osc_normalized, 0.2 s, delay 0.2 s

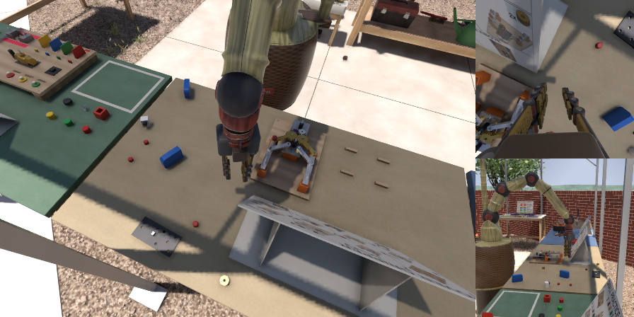R 627 -95 942, -1 1 -100, 19 -98 -1, 32. Base. Camera 950 -89 1501, -55 -1 -83, -7 100 4

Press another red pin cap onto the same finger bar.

[0.278, -0.202, -0.072, 0.000, 0.000, 0.000, 0.33, 0.000, 0.000, 0.000]
